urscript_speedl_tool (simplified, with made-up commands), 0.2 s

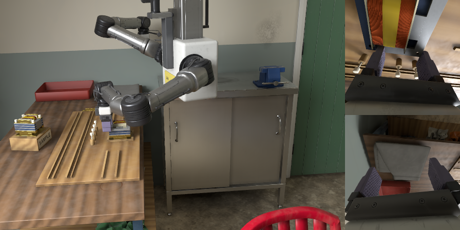R -191 420 2354, 0 100 0, 35 0 -94, 94. L -313 625 1570, 0 100 0, 7 0 -100, 63. Base. Camera 703, -1 35 94, 100 2 0

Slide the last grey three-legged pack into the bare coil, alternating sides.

right: speedl(in_tool([0.000, 0.000, 0.000, 0.00, 0.00, 0.00]), a=5)
right: rq_move(0)
left: speedl(in_tool([0.000, -0.001, 0.003, 0.00, -0.01, 0.00]), a=5)
left: rq_move(46)
set_base([0.000, 0.000, 0.00])
